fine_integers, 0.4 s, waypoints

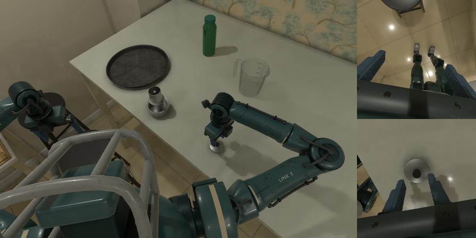R 329 -320 67, 0 0 -100, 55 -83 0, 42. L 419 229 182, 0 0 -100, 0 -100 0, 110. Base. Camera -78 -147 812, 59 -5 -81, -19 -98 -8
32931,-32013,6736,-30044,-9064,-21,4189,41870,22881,18171,31389,24,-2,11000,0,0,0

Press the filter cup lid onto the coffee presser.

32930,-32097,6181,-30049,-9084,-50,4189,41895,22901,18123,31411,9,0,11000,76,-24,4
